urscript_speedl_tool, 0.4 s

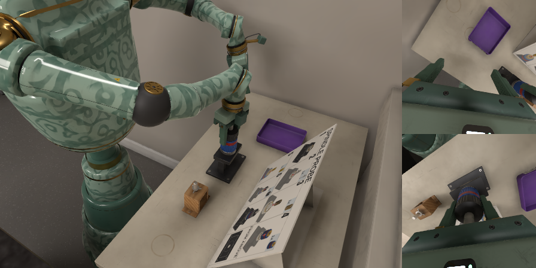R 99 619 682, 0 100 0, 70 0 72, 51. L 174 555 913, 33 94 -5, -11 -1 -99, 110. Base. Camera 755, 1 67 75, 100 -1 0

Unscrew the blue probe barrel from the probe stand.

speedl(in_tool([0.001, 0.000, 0.000, 0.00, 0.00, -1.24]), a=5) # right
rq_move(160) # right
speedl(in_tool([0.000, 0.000, 0.000, 0.00, 0.00, 0.00]), a=5) # left
rq_move(0) # left
set_base([0.000, 0.000, 0.000])
